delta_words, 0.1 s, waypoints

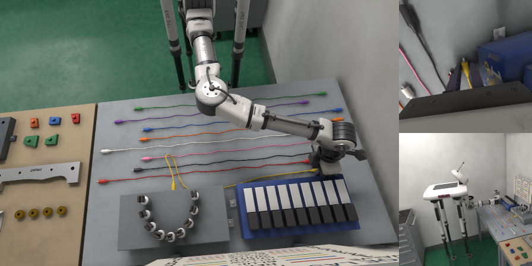R 355 808 195, 8 99 -15, 5 -15 -99, 22. Base. Camera 824, -6 92 39, 100 6 0

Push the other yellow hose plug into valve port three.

R right 1 down 2 tipaway 0 close 22 B500500500
